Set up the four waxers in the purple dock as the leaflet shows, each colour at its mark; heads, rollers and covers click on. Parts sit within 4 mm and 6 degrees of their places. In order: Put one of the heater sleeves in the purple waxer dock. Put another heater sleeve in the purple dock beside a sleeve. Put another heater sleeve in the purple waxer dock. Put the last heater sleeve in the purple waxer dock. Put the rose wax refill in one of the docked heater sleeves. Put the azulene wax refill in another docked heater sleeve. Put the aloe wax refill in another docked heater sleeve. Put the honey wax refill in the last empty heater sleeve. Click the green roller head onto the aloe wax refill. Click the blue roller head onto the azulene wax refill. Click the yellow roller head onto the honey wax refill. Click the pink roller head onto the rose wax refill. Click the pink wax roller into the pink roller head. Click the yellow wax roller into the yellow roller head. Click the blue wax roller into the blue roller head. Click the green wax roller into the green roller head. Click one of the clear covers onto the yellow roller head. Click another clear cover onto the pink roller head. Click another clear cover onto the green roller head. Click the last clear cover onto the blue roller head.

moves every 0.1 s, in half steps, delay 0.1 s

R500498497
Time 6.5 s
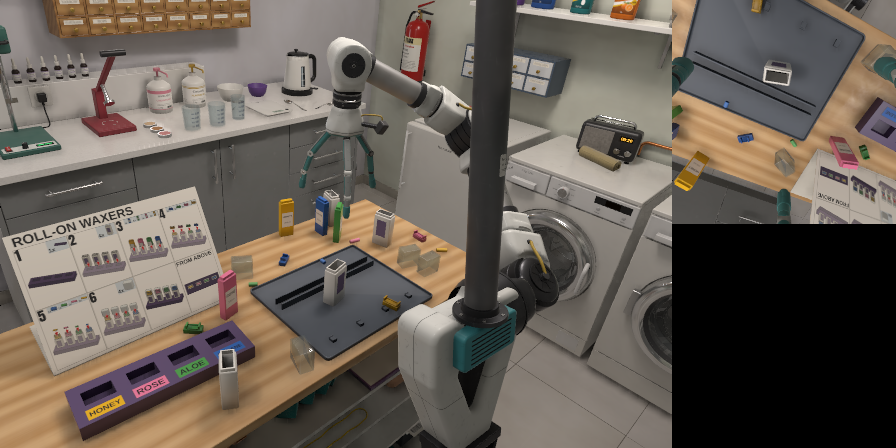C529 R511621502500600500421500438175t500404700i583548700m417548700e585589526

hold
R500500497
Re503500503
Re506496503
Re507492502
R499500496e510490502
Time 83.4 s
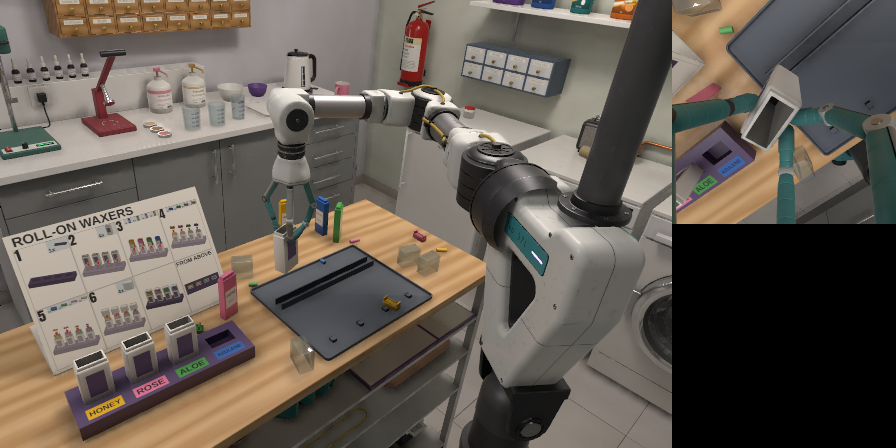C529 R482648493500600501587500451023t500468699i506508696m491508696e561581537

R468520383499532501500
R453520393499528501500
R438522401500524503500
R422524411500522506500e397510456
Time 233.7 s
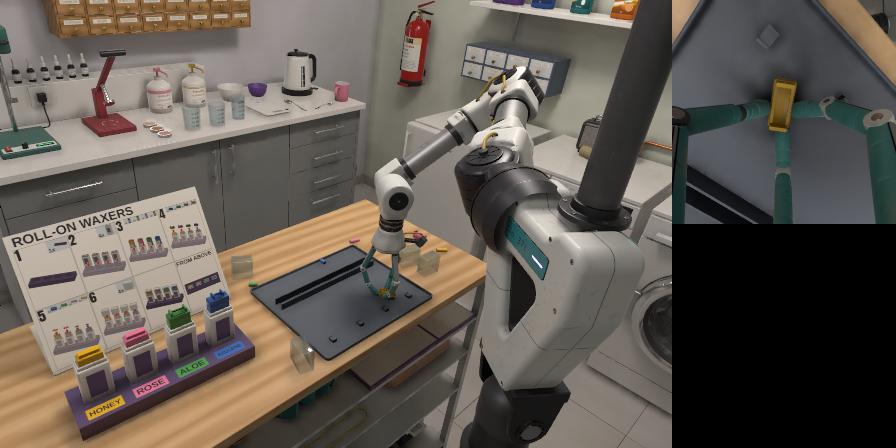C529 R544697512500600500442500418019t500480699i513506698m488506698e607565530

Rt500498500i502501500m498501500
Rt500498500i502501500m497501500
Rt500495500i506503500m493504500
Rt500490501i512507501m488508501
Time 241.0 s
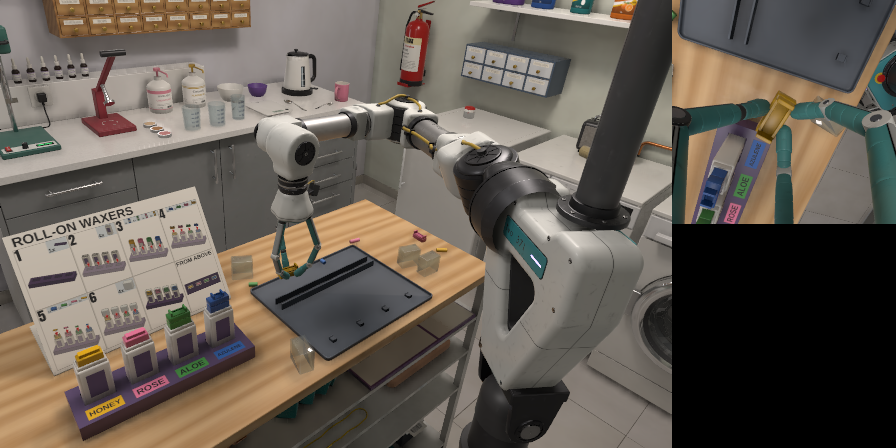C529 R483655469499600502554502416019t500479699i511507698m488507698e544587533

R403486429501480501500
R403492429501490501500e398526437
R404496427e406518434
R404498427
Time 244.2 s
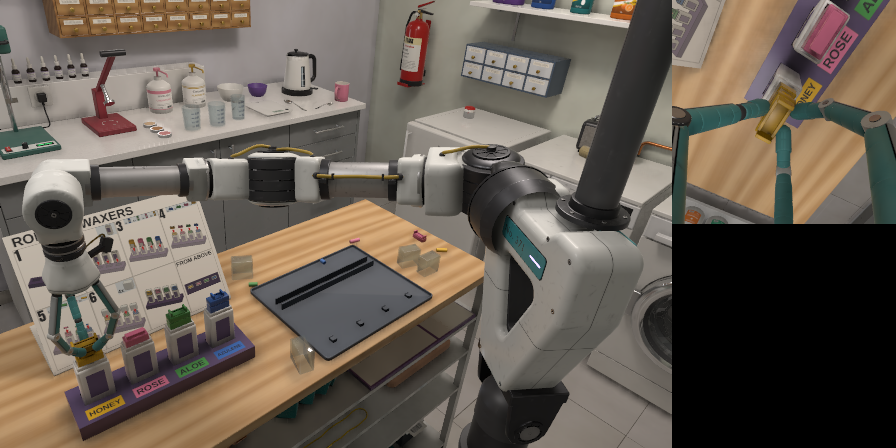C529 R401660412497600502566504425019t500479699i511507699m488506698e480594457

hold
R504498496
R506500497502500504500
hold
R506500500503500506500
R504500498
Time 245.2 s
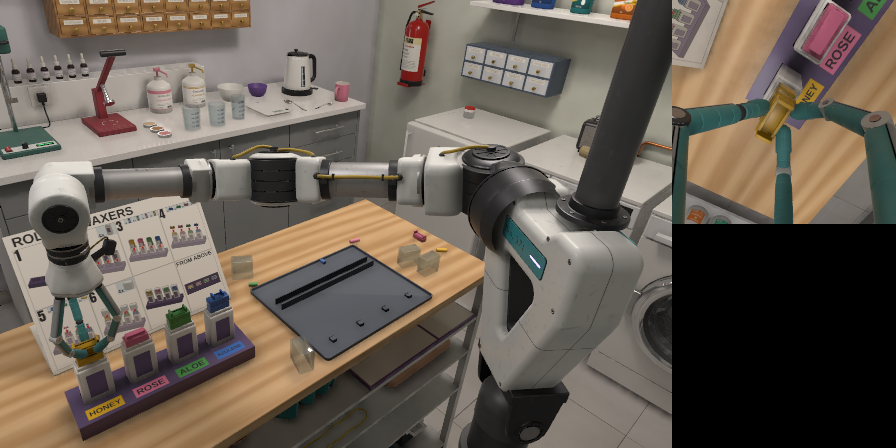C529 R401661412494600504566507425019t500479699i511507699m488506698e480595459

R504502498
R504502498
R503502497
R503504497
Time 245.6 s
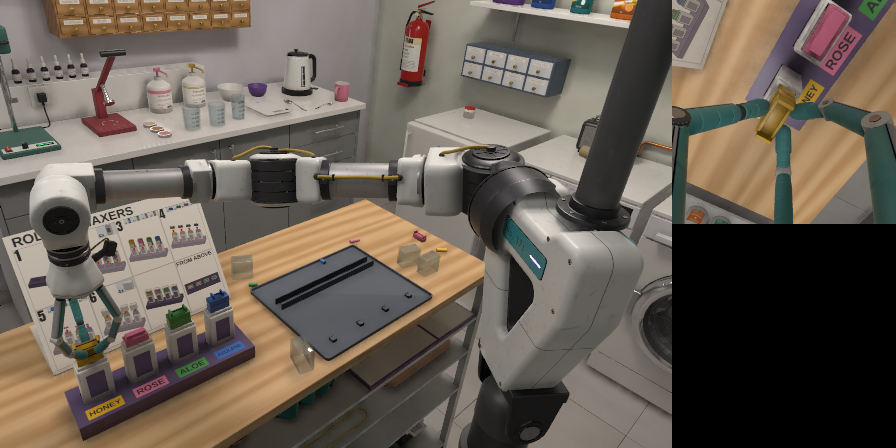C529 R401662412494600504566507425019t500479699i511507699m488506698e480595459

R503504497
R504506498
R503506500
R501498499
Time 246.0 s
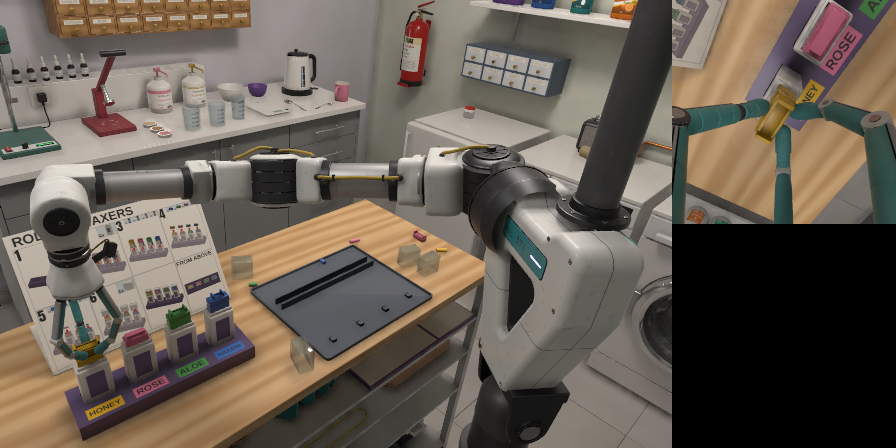C529 R401663412494600504566507425019t500479699i511506699m488506698e480595459

hold
hold
R504498498
hold
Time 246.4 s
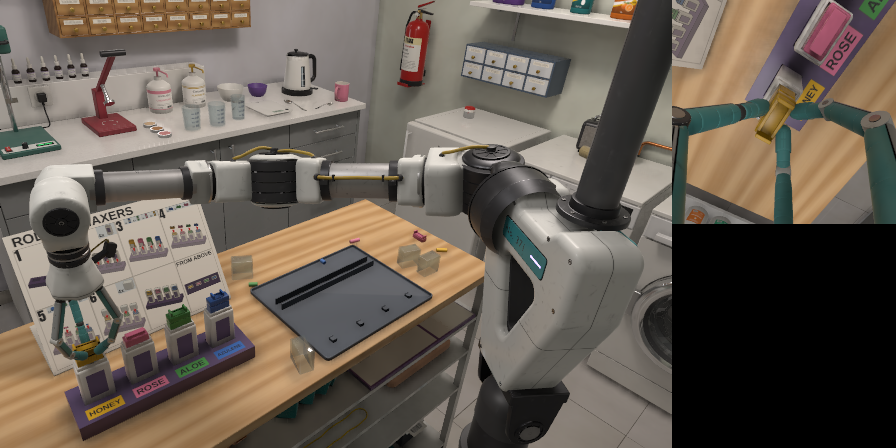C529 R401663412494600504566507425019t500479699i511507699m488506698e480595458

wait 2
Rt501522492i488486493m510488494
Rt501529489i479480488m519483489
Rt501529489i479479488m519482489
R504498498t501526490i481479488m517482490
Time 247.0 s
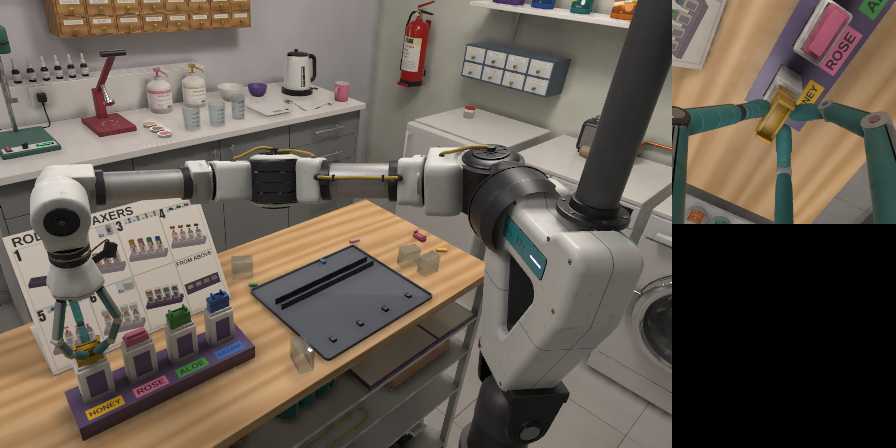C529 R401663412494600504566507425016t500480699i509507698m490506697e480595459

R504500498i485479490m516482491
hold
R501502499i486478491m514482492
R501504499
Ri487478490m513482492
R503506500
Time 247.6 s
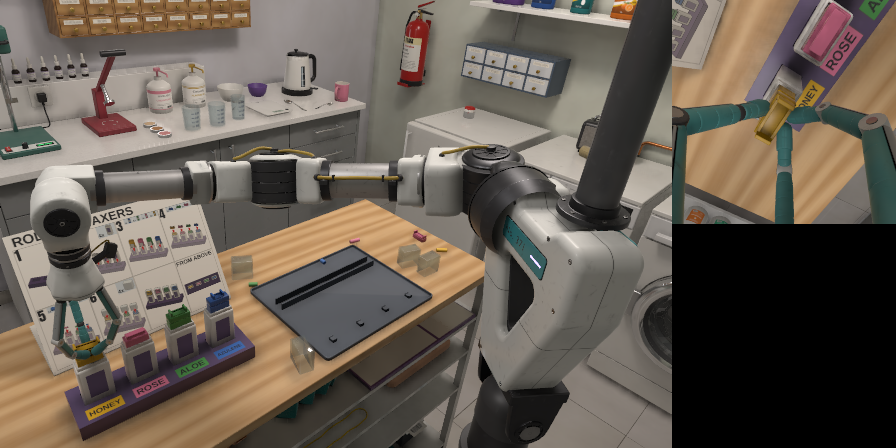C529 R401663412494600504566507425013t500479698i506506697m492505697e480595459

R501506499i489478491m511483493
R501508499
hold
R503508500i490477491m510483493
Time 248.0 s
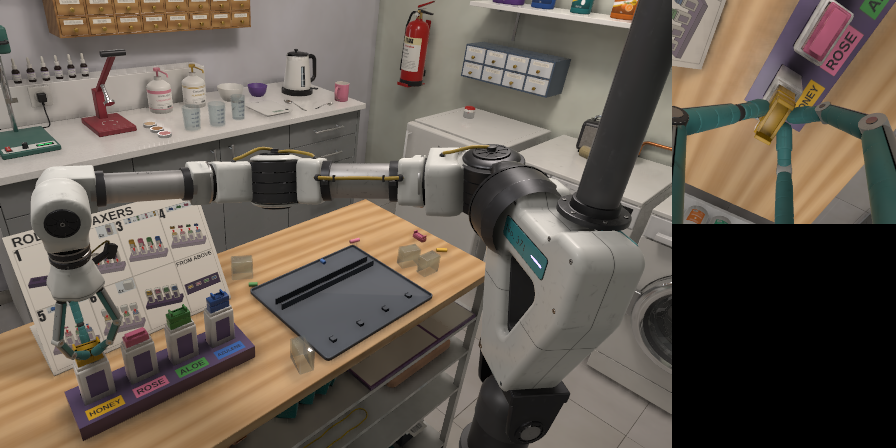C529 R401663412494600504566507425013t500479698i506505697m492505697e480595458

R503508500
R503510500m509482493
R503510500
R503512500
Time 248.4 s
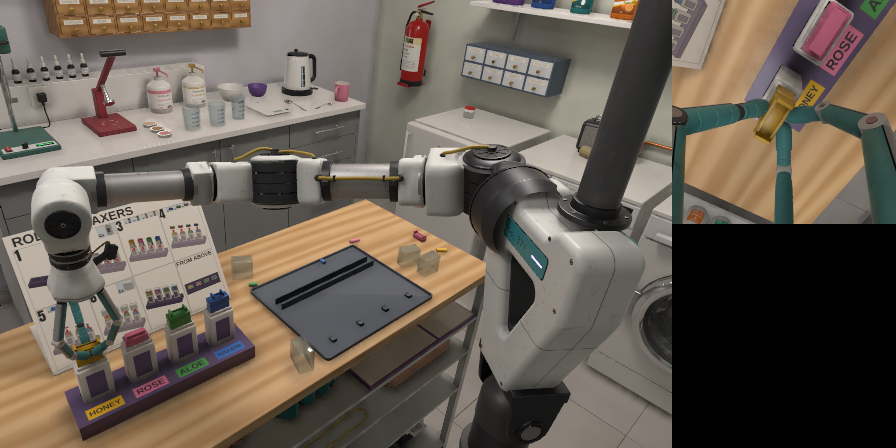C529 R401664412494600504566507425013t500478698i506505697m492504696e480596458

R503512500t500528490i491479492m508482494
R503512500
R503512500
R503512500
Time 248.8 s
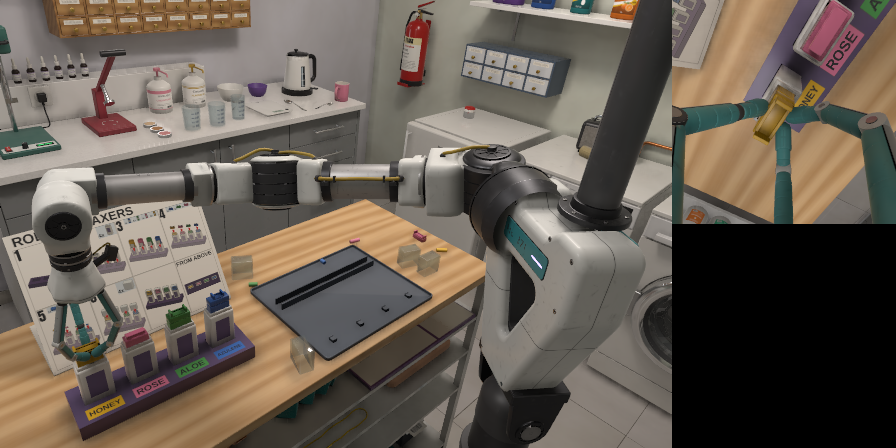C529 R402664412494600504566507425013t500478698i506505697m492504696e480596458

R503514500
hold
hold
R500510500
R500508500
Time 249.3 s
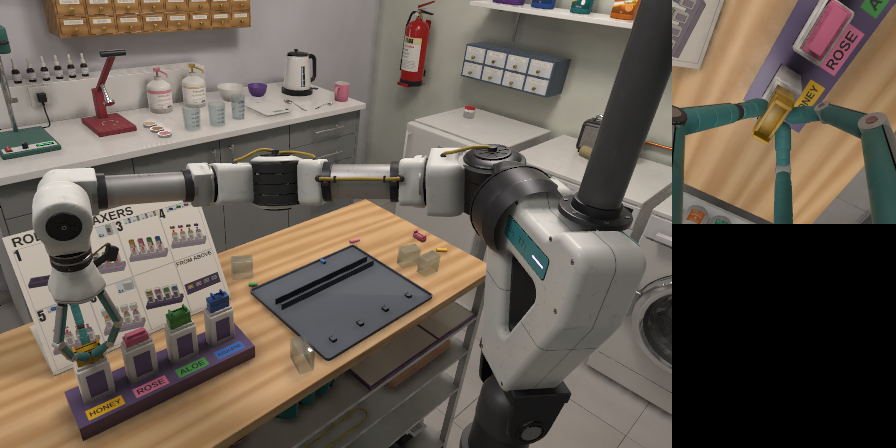C529 R402664411494600504566507425013t500477698i506504696m492504696e480596458

R503504500
R503502500
R503500500
R503496500
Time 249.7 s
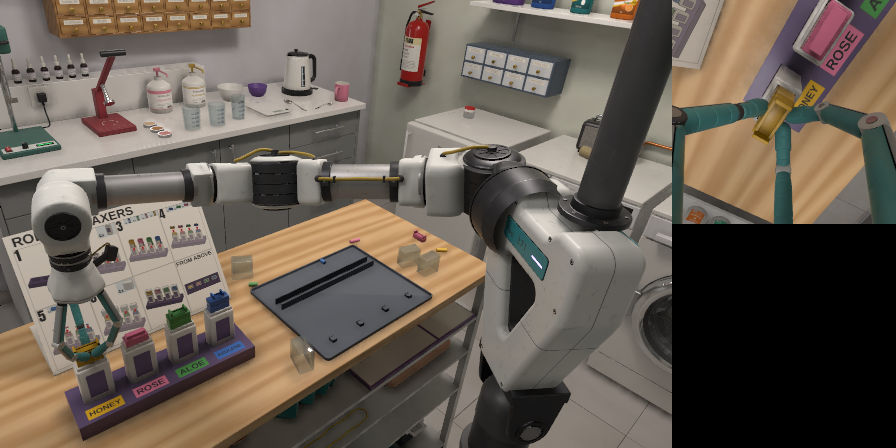C529 R402664411494600504566507425013t500478698i506504697m492504696e480596458

R503494500t500529490i492480493m508481494
R503492500
hold
hold
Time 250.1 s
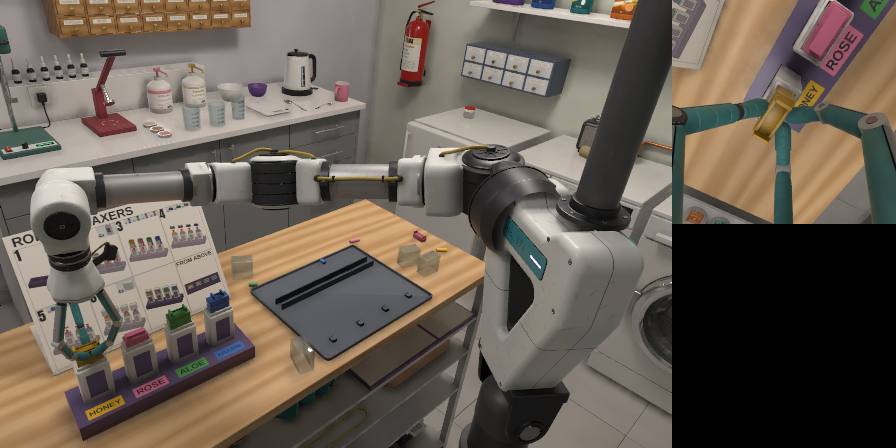C529 R401664412494600504566506425014t500478698i506505697m491504697e480596458

hold
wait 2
Rt500515496i495491497m505491497
Rt500499500i500500501m501500500
Ri501500500m499500500
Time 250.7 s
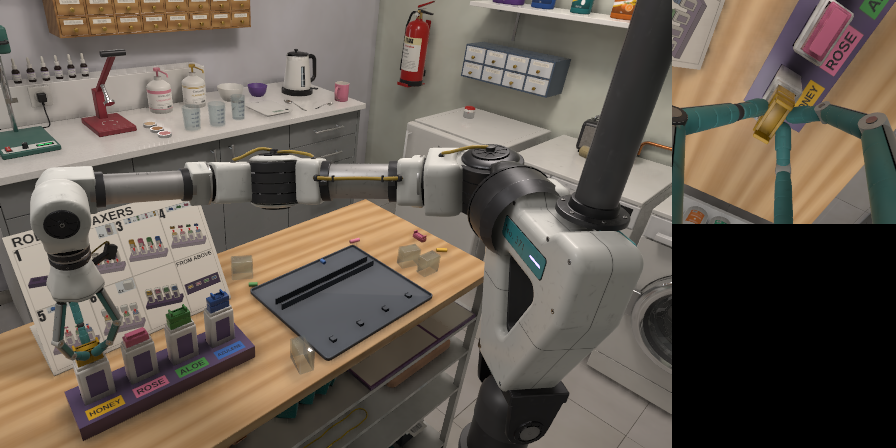C529 R401664412494600504566506425014t500477699i506505697m491504697e480596459

Rt500499500i501500500m499500500
Rt500499500i502501499m498501500
Rt500498500m497501500
Rt500491500i514507501m487507501
Rt500491500i515508502m487508501
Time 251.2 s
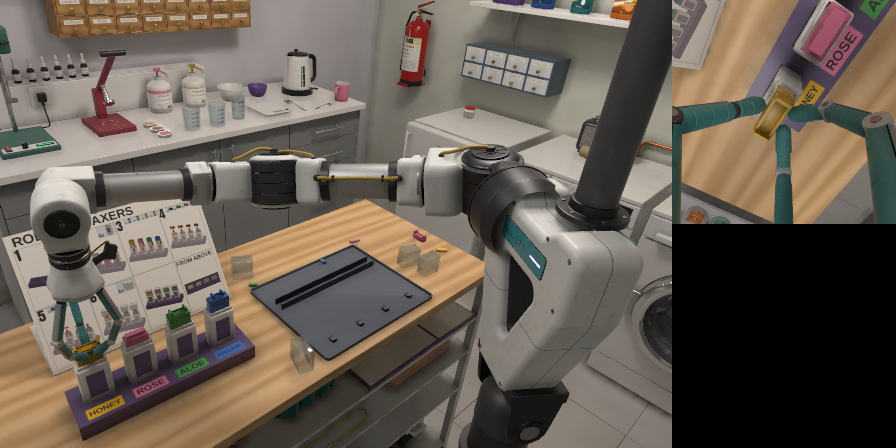C529 R401663412494600504566506425022t500473699i509507697m488506698e480596459

Rt500495500i513506501m490507501
Rt500501501i506503501m496503501
Rt500503501
Rt500504500m499501500
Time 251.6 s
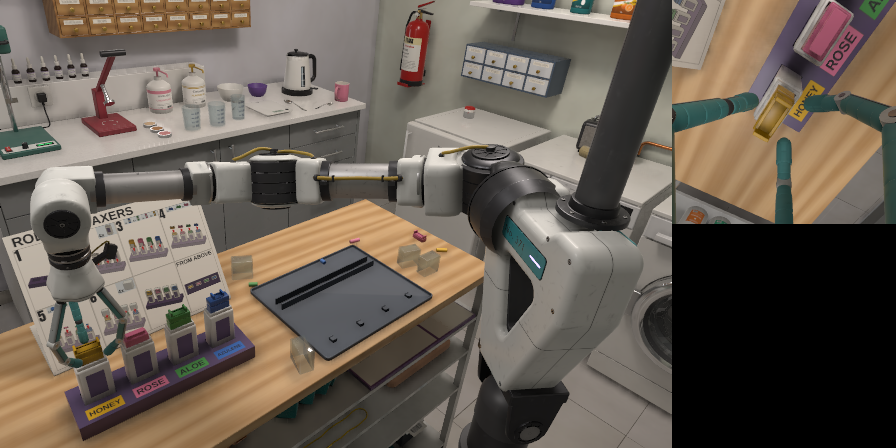C529 R401663412494600504566506425047t500467700i524514699m475514699e480595459

Ri501500500
hold
hold
R503478500
R507456504
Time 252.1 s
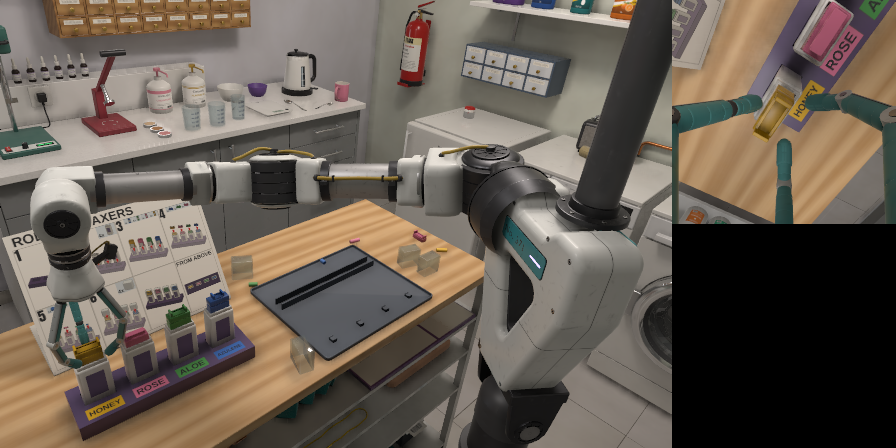C529 R401663412494600504566506425046t500470699i525515699m475515699e480596459

R525438520498504496500
R547438540495510490500
R567454563494516492500
R578472578495518493500
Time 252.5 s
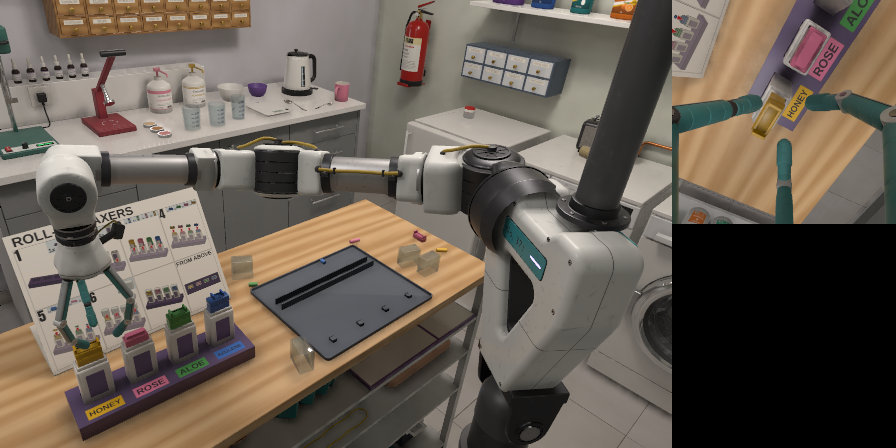C529 R406654416497600502563503423046t500470699i525515699m475515699e481592464

R587488586497520494500
R590496589498522496500
R588500587500522497500
R587500586500522497500
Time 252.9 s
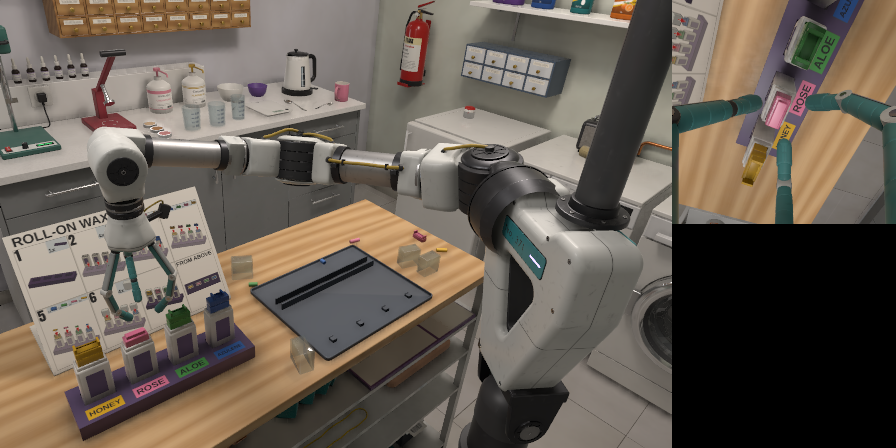C529 R422652432499600500553501415046t500470699i525515699m475515699e489595484

R587500586500522497500
R585500588500524497500
R588500587501524499500
R587500586501522499500
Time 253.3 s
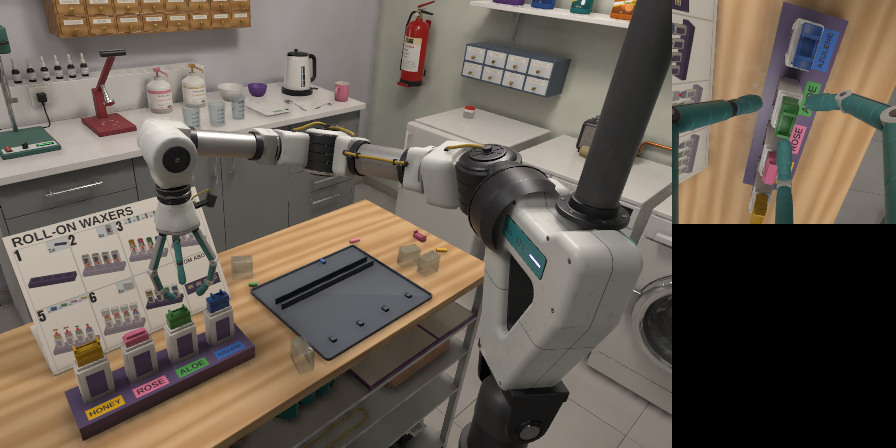C529 R437652448499600500540500408046t500470699i525515699m475515699e501597503

R587500586500522497500
R587498586500522497500
R587498586499522499500
R587498586500522500500
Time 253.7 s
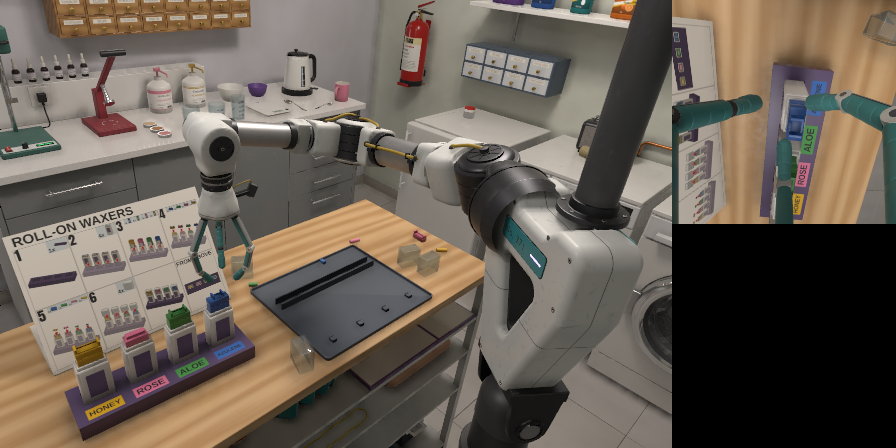C529 R453653464500600500527501404046t500470699i525515699m475515699e518595518

R588500587501522499500
R585500588501524499500
R585500588500524497500
R585500588499522499500
